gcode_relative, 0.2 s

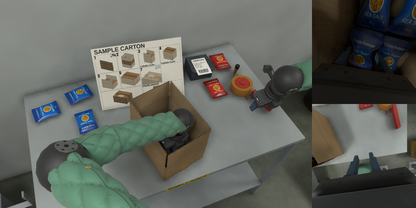R 661 -218 282, 26 0 -97, 0 -100 0, 31. L 713 117 64, -4 24 -97, 14 -96 -24, 70. Base. Camera 240 385 1110, 55 -25 -80, -39 -92 2

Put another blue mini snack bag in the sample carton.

G4 P0
